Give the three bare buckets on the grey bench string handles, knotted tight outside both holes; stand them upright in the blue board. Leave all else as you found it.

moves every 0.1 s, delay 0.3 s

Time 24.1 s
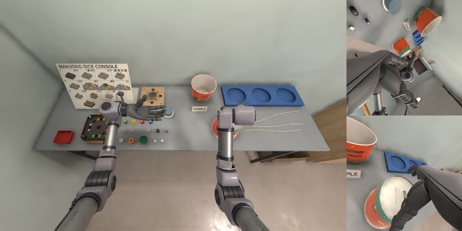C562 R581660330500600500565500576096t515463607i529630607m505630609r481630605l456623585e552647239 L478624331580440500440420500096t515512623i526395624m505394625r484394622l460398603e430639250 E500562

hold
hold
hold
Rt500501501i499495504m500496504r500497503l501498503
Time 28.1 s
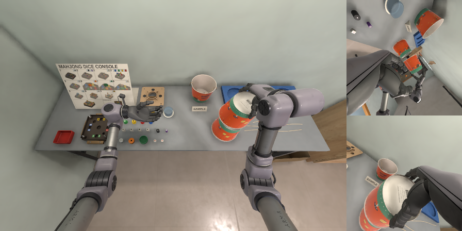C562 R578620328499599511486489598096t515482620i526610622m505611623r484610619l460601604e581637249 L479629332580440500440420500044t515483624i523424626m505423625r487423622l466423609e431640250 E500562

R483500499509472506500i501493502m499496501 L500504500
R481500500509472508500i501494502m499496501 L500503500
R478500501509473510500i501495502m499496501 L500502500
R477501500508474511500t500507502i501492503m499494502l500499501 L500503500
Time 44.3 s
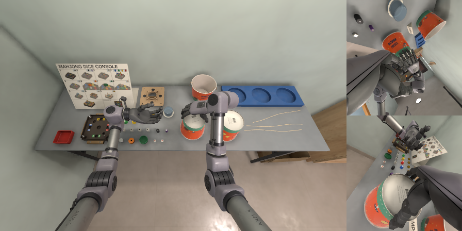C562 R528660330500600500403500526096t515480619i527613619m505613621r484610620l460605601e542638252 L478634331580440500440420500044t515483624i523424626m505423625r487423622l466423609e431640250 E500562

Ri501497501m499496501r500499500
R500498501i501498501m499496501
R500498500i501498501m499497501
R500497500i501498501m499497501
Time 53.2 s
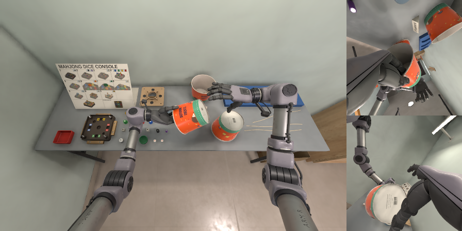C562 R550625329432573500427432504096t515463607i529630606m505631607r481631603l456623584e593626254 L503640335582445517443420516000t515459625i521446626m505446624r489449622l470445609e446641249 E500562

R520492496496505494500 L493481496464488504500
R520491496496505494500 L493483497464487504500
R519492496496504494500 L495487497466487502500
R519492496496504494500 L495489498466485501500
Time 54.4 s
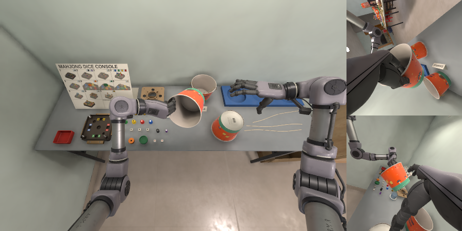C562 R573616325451587499416454528096t515463607i529630606m505631607r481631603l456623584e610617248 L494627333547544577419487557000t515459625i521446626m505446624r489449622l470445609e444642247 E500562

L494495500470476497500
L494496501471476497500
L494496501472475497500
L494496501473474496500
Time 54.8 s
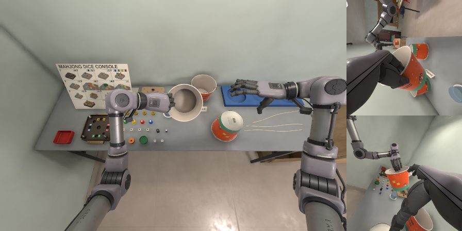C562 R573616325451587499416454528096t515463607i529630606m505631607r481631603l455623584e610617248 L491626332524577558404512524000t515459625i521445626m505446624r489449622l470445609e444638254 E500562

L494497500475474496500
L493497500476475496500
L494498500481479497500
L496498501487485498500
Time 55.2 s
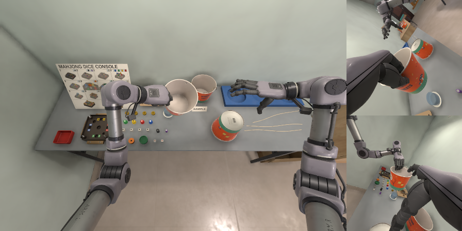C562 R573616325451587499416454528096t515463607i529630606m505631607r481631603l456623584e610617248 L488625331513593533403519487000t515459625i521445626m505446624r489449622l470445609e444635258 E500562

L498499500492492499500
hold
hold
hold
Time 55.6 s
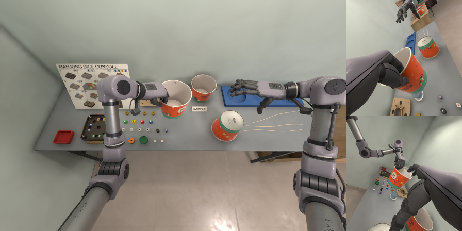C562 R573616325451587499416454528096t515463607i529630606m505631607r481631603l456623584e610617248 L486624331511599508413514452000t515459625i521445626m505446624r489449622l470445609e443632261 E500562

hold
hold
hold
hold
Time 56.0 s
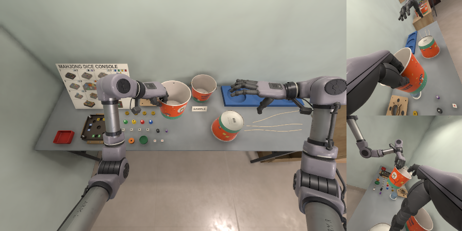C562 R573616325451587499416454528096t515463607i529630606m505631607r481631603l456623584e610617248 L485624331511599506414513451000t515459625i521445626m505446624r489449622l470445609e443632262 E500562

Rt500500501i500499501m500499500
Rt500504505i499494507m500481507r501491505l500499501
Rt500512509i499489511m500441502r504459511l504480516
Rt500520513i498482514m500421479r507421491l513439517
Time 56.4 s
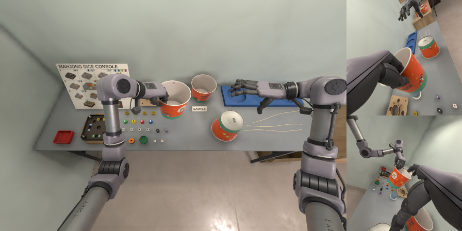C562 R573616325451587499416454528096t515463607i529630606m505631607r481631603l456623584e610617248 L485624331511599507414513451000t515459625i521445626m505446624r489449622l470445609e443632262 E500562

Rt500519510i498483511m500435462r506422461l517419487
Rt500514507i498485508m500469467l512437461
Rr501485469
Rm500498494
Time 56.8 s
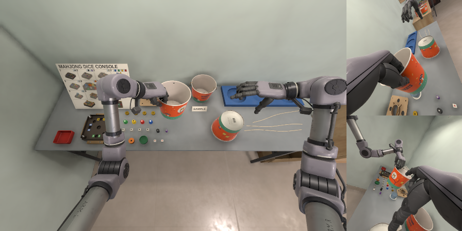C562 R573616325451587499416454528096t515478619i527617619m505562601r487569608l464582605e610617248 L485624330511599507414513451000t515459625i521445626m505446624r489449622l470445609e443632262 E500562

Rr500500495l500499494
Rr500500498l500500496 B497497500
B488489500
Rl500501498 B477478500
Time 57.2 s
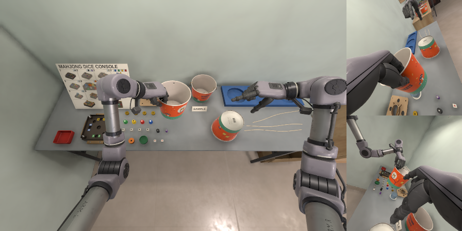C562 R573616325451587499416454528072t515488623i526605625m505544576r489540568l473537563e610617248 L485624330511599507414513451000t515459625i521445626m505446624r489449622l470445609e443632262 E500562

B468468500
B462463500
L502500500500499500500 B461462500
L501500499 B466466500
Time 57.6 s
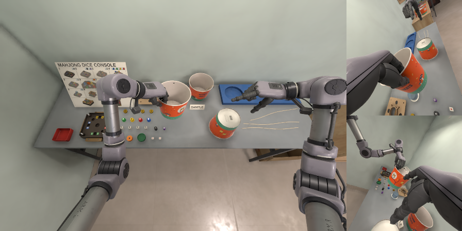C562 R579617320451587499416454528072t515488623i526605625m505544575r489540566l473537560e615618243 L491625326511599506414513451000t515459625i521445626m505446624r489449622l470445609e449633257 E500562

B474474500
B486486500
Lt501493497i500505498
hold
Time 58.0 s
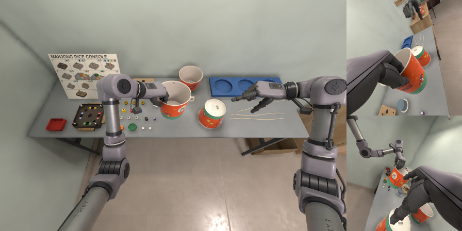C562 R577618323452587499416454529072t515488623i526605625m505544575r489540566l473538560e611619247 L490626330511599506413513452000t515459625i521445626m505446624r489449622l470445609e445634263 E500562

hold
hold
hold
hold
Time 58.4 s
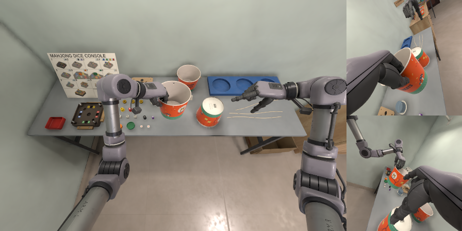C562 R575615325451587499416453528072t515488623i526605625m505544575r489540566l473538560e612616247 L487623331511599507414513451000t515459624i521445626m505446624r489449622l470445609e445632262 E500562

hold
L500506500501500500500
L500514500502500499500
L499527499504500498500
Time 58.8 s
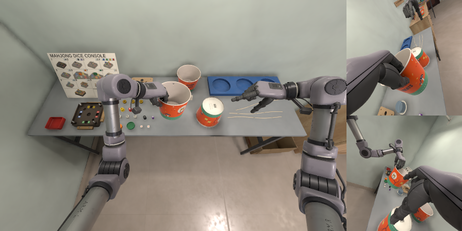C562 R575615324451587499416454528072t515488623i526605625m505544575r489540566l473538560e612616247 L488623331511599506414513451000t515459624i521445626m505446624r489449622l470445609e445631262 E500562

L499537499506500498500
L499545499507500497500
L499546500508500497500
L499548500507500497500t499494498
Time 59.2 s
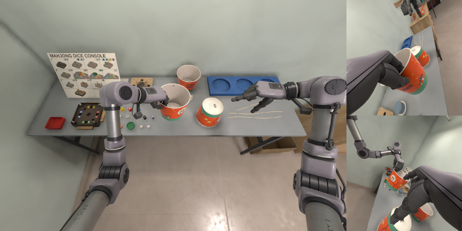C562 R575615324451587499416454528072t515488623i526605625m505544575r489540566l473538560e612616247 L487631331513599511414516452000t515459624i521445626m505446624r489449622l470445609e445635258 E500562

L499546500506499498500
L500542500505499498500
L500537500503500499500
L500532500
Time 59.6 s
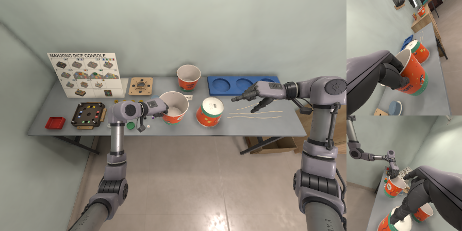C562 R575615324451587499416454528072t515488623i526605625m505544575r489540566l473538560e612616247 L487651331517596520415525454000t515459624i521445626m505446624r489449622l470444609e443644245 E500562

L500525500
L500517500
L500510500
L500505500
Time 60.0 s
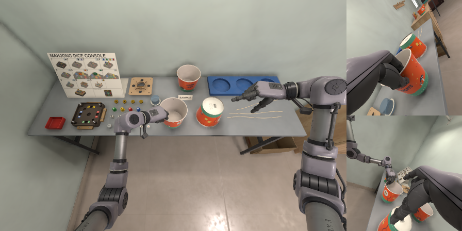C562 R575615324451587499416454528072t515488623i526605625m505544575r489540566l473538560e612616247 L487666331518596524415527454000t515459624i521445626m505446624r489449622l470444609e443647237 E500562

L500503500
hold
hold
hold
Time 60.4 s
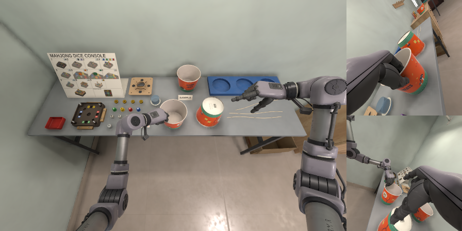C562 R575615324451587499416454528072t515488623i526605625m505544575r489540566l473538560e612616247 L487670331518595524415527454000t515459624i521445626m505446624r489449622l470444609e443648236 E500562

hold
hold
L499501501
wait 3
Lt500497499i500503499
Lt500501500i500501500r500501500
Li500499500m500499500r500499500l500499500
hold
Lt500501500i500499500m500498500r500498500l500498500
Li500498500m500498500r500498500l500498500
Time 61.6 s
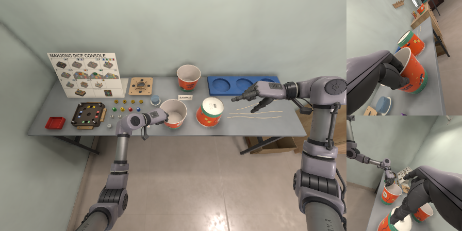C562 R575615324451587499416454528072t515488623i526605625m505544575r489540566l473538560e612616247 L487671331518595524415527454000t515460624i521445626m505446624r489449622l470445609e443648236 E500562

Lt500506500i501494500m500495500r499494500l499495500
Lt500509500i501492500m500491501r499493499l499493500
Lt500511500i501490500m500488501r499488500l499493500
Lt500510500i501491500m500489501r499492500l498492500
Lt500507500m500494500r499490500l499493500
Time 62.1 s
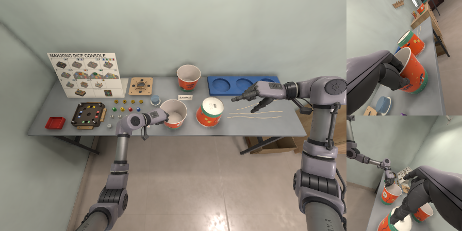C562 R575615324451587499416454528072t515488623i526605625m505544575r489540566l473538560e612616247 L487671331518596524415527454007t515463624i522441626m505442624r488445622l469440609e443648236 E500562

hold
hold
Li500500499
hold
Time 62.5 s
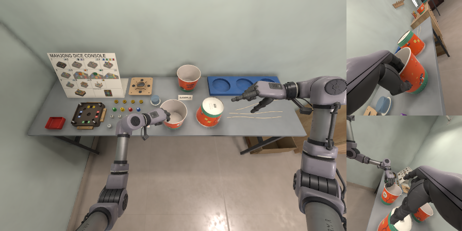C562 R575615324451587499416454528072t515488623i526605625m505544575r489540566l473538560e612616247 L487671331518595524415527454028t515474624i522431626m505431625r488435622l468432609e443648236 E500562

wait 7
L500496500
L500490500
L500482500
L500474499
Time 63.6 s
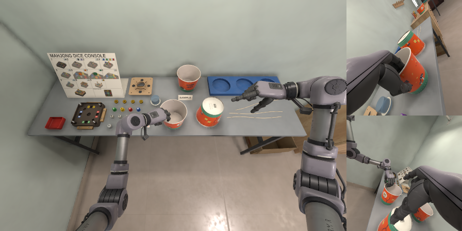C562 R575615324451587499416454528072t515488623i526605625m505544575r489540566l473538560e612616247 L487671331518595524415527454030t515476624i523430625m505431625r487430621l467430609e443648236 E500562

L500472499
L500477500
L501486500
L501494500
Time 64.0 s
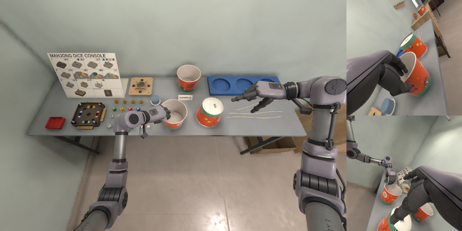C562 R575615324451587499416454528072t515488623i526605625m505544575r489540566l473538560e612616247 L487662331518595524415527454030t515476624i523430625m505431625r487430621l467430609e443647237 E500562

hold
hold
L499495500504503499500
L499488499510507498500
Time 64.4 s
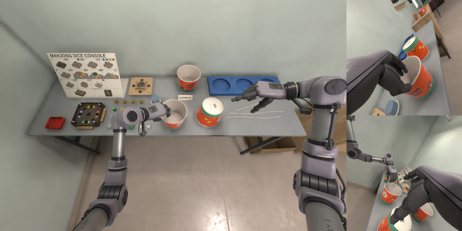C562 R575615324451587499416454528072t515488623i526605625m505544575r489540566l473538560e612616247 L487657331518595524415527454030t515476624i523430625m505431625r487430621l467430609e443646239 E500562

L498480498517514497500
L497474497524520498500
L493473496529523502500
L491476496530523507500
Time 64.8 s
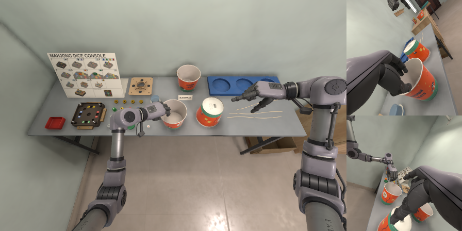C562 R575615324451587499416454528072t515488623i526605625m505544575r489540566l473538560e612616247 L487652331523591534412535468030t515476624i523430625m505431625r487430621l467430609e441646238 E500562

L489479496531522511500
L488480496531522512500
L487482495532522513500
L488484495532522513500
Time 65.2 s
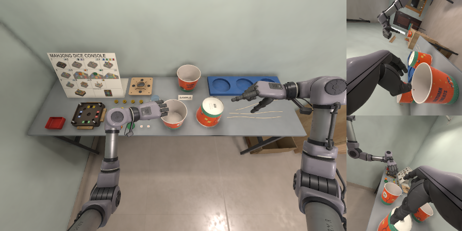C562 R575615324451587499416454528072t515488623i526605625m505544575r489540566l473538560e612616247 L484640331533572561406531514030t515476624i523430625m505431625r487430621l467430609e435646239 E500562

L490488494533522513500
L492493494534522511500
L493497493534522510500
L494499492534522510500
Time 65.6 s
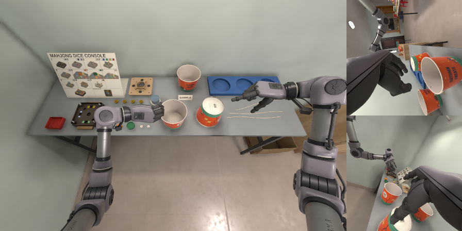C562 R575615324451587499416454528072t515488623i526605625m505544575r489540566l473538560e612616247 L479632329544546577414497551030t515476624i523430625m505431625r487430621l467430609e428645239 E500562

L495499493532520509500
L496499494530518508500
L496499496523514506500
L498500497515509504500
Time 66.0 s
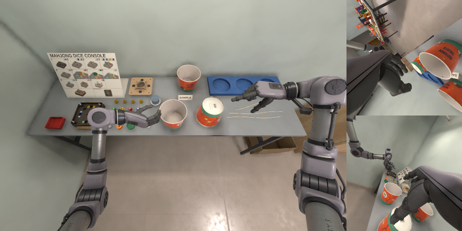C562 R575615324451587499416454528072t515488623i526605625m505544575r489540566l473538560e612616247 L478630326565515575436458564030t515476624i523430625m505431625r487430621l467430609e424644237 E500562

L499500499507504502500
hold
hold
hold
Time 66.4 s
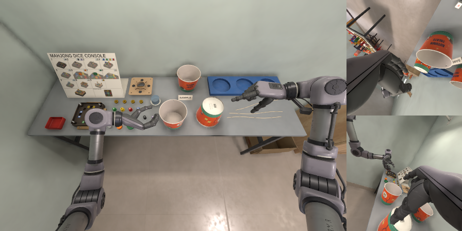C562 R575615324451587499416454528072t515488623i526605625m505544575r489540566l473538560e612616247 L477630324575502567448439560030t515476624i523430625m505431625r487430621l467430609e422644236 E500562

Lt500504501i500495502m500504498r500501500
Lt500515502i502483503m500517486r501511495l501506499
Lt500526501i502476502m500523470r502528475l504520489
Lt500530498i503472498m500520459r502528458l506533469
Lt500523497i502480497m500508468r501517454l505526458
Lt500513497m500501481r500503470l502511466
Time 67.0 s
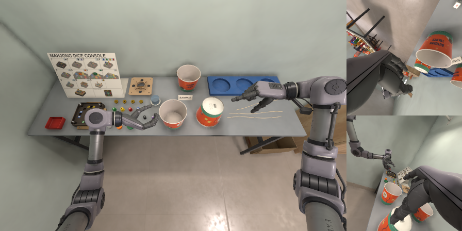C562 R575615324451587499416454528072t515488623i526605625m505544575r489540566l473538560e612616247 L477630324574503567448439560043t515489626i524415628m505447611r488443614l469438607e422644236 E500562

Lm500501491r500500489l499499482
Lm500501495r500499495l500500493
Ll500500496
hold
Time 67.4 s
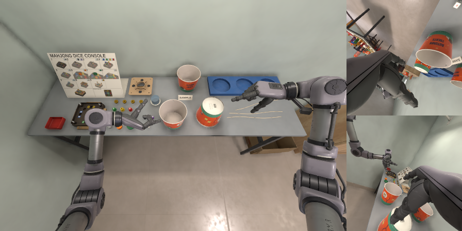C562 R575615324451587499416454528072t515488623i526605625m505544575r489540566l473538560e612616247 L477630324574503567448439560070t515511623i526397625m505455578r489460569l473463565e422644236 E500562

B502491500
Ll500500499 B505475500
B507460500
B508452499
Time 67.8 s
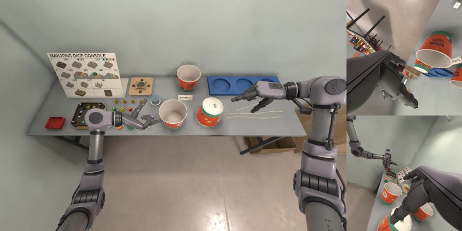C562 R576616324451587499416453528072t515488623i526605625m505544575r489540566l473538560e613616248 L477630324574503567449439560070t515512623i526397625m505456574r489459566l473463560e423644236 E500562

L502500500 B508454499
B506465500
B503482501
hold
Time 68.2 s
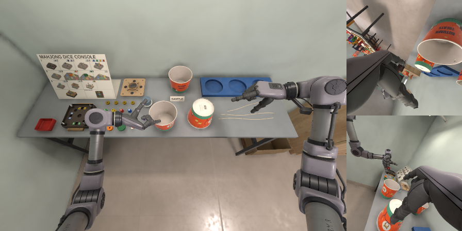C562 R575617324452587499416454528072t515488623i526605625m505544575r489540566l473538560e609618247 L477631323574502567448439560070t515512623i526397625m505456574r489459566l473463560e419646235 E500562

hold
hold
hold
hold
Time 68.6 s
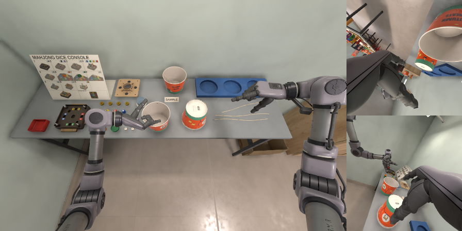C562 R573616323451587499416453528072t515488623i526605625m505544575r489540566l473538560e609617246 L474631323575503566449439560070t515512623i526397625m505456574r489459566l473463559e419645236 E500562

hold
hold
R501506504498503499500t500501500i500499500 Lt500494501i500501500
R501513508496508498500t500504501i500496501 Lt500490502i499505501
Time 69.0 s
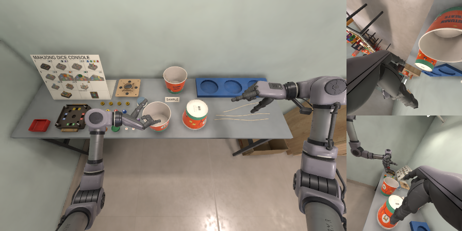C562 R574616323451587499416454528072t515488623i526605625m505544575r489540566l473538560e610617246 L475631323575503566449439560070t515512623i526397625m505456574r489459566l473463559e420645236 E500562

R501524516492514497500t500507501i499493501 Lt500488501i499507500
R503535522489520495500t500510501i499491501 Lt500489499i499507499
R504542526487524494500t500511500i499489500 Lt500489493
R504544527487526493500t500511497i499489496 Lt500489489i499506497
